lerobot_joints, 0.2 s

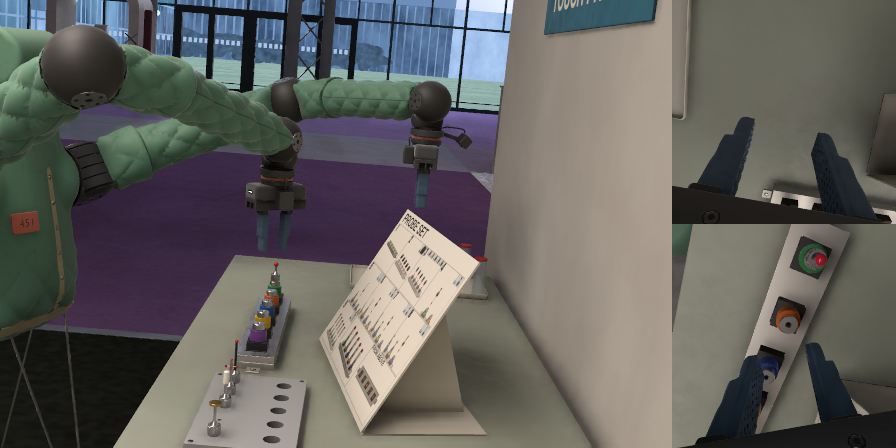R joints 123 19 -110 109 -62 74 118, 641 93 1004, 0 1 -100, 61 79 0, 34. L joints 121 43 -111 82 111 -93 53, 873 328 1092, 0 0 -100, 30 -95 0, 46. Torso joints 513. Base. Camera 1301 -1466 1375, -32 93 -19, 94 34 8
{"right_j1.pos": 123.1, "right_j2.pos": 18.9, "right_j3.pos": -109.5, "right_j4.pos": 108.6, "right_j5.pos": -62.3, "right_j6.pos": 73.7, "right_j7.pos": 118.2, "right_grip.pos": 31, "left_j1.pos": 120.7, "left_j2.pos": 43.2, "left_j3.pos": -111.3, "left_j4.pos": 82.4, "left_j5.pos": 111.2, "left_j6.pos": -93.3, "left_j7.pos": 53.3, "left_grip.pos": 42, "t1.pos": 513.5, "forward.pos": 0.0, "left.pos": 0.0, "turn_left.pos": 0.0}

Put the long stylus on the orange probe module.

{"right_j1.pos": 121.6, "right_j2.pos": 24.4, "right_j3.pos": -108.4, "right_j4.pos": 109.8, "right_j5.pos": -64.2, "right_j6.pos": 76.8, "right_j7.pos": 97.6, "right_grip.pos": 31, "left_j1.pos": 120.7, "left_j2.pos": 43.3, "left_j3.pos": -111.3, "left_j4.pos": 82.4, "left_j5.pos": 111.2, "left_j6.pos": -93.2, "left_j7.pos": 53.2, "left_grip.pos": 42, "t1.pos": 513.7, "forward.pos": 0.0, "left.pos": 0.0, "turn_left.pos": 0.0}
